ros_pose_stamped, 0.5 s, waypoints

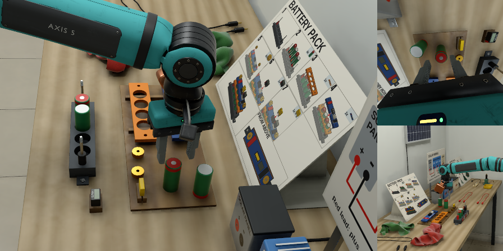R 774 -121 98, 0 1 -100, -98 -20 0, 48. Camera 648 -741 719, 17 74 -65, 99 -13 11
pose: {position: {x: 0.7738, y: -0.1205, z: 0.0984}, orientation: {x: -0.774, y: 0.633, z: 0.003, w: 0.003}}
gripper: {position: 0.0481}

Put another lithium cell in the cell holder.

pose: {position: {x: 0.7695, y: -0.1245, z: 0.0538}, orientation: {x: -0.779, y: 0.627, z: 0.001, w: 0.001}}
